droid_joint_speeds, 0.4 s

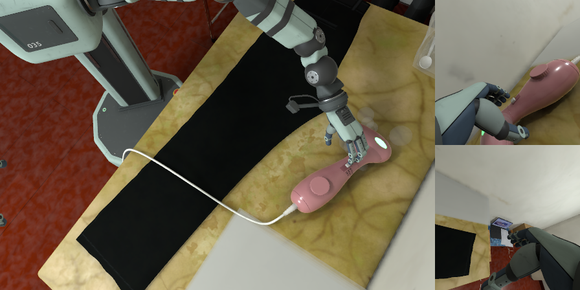R joints 150 -12 46 59 57 -43 -15, 562 21 381, 0 0 -100, 100 0 0, 81, tips 13 -10 103, 18 89 104, 3 90 105, -11 90 102. L joints 125 54 -27 62 -33 0 -16, 530 659 76, 37 -3 -93, -84 -42 -33, 63, tips 13 -1 104, 17 -76 105, 3 -77 105, -11 -77 102. Torso joints 619. Camera 741 420 856, -35 -6 -93, 18 98 -13

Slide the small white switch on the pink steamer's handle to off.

[0.00, 0.00, 0.00, 0.00, 0.00, 0.00, 0.00, 0.00, 0.000, 0.000, 0.000, 0.000, 0.000, 0.000, 0.000, 0.000, 0.000, 0.000, 0.000, 0.000, -0.17, 0.06, 0.11, -0.12, -0.08, -0.03, -0.03, 0.22, 0.000, 0.000, 0.000, 0.000, 0.000, 0.000, 0.000, 0.000, 0.000, 0.000, 0.000, 0.000, 0.000]
